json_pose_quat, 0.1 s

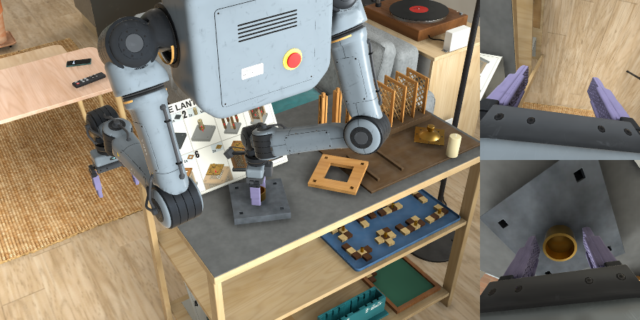R 191 -116 865, 0 -1 -100, 76 -66 1, 68. L 275 280 1009, 0 0 -100, 0 100 0, 94. Base. Camera -991 533 1966, 72 -36 -59, -48 -87 -5
{"right": {"position": [0.191, -0.116, 0.865], "rotation": [0.004, 0.910, 0.415, -0.001], "gripper": 0.068}, "left": {"position": [0.275, 0.280, 1.009], "rotation": [0.000, 0.000, -1.000, 0.000], "gripper": 0.094}, "base": [0.000, 0.000, 0.000]}

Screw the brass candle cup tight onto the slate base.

{"right": {"position": [0.191, -0.117, 0.865], "rotation": [0.000, 0.849, 0.528, 0.000]}}
